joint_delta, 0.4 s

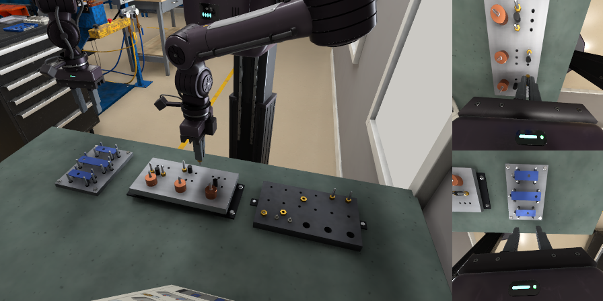R joints 120 62 -130 120 -72 5 124, 403 -284 183, 0 0 -100, 34 -94 0, 34. L joints 92 23 -111 115 -71 -6 104, 357 56 113, 0 1 -100, -97 -23 0, 5. Torso joints 836. Base. Camera 824 395 571, -69 -38 -61, -49 87 0

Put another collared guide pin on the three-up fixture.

R501500500500499501501500 L480466479457527486490495 B500500500
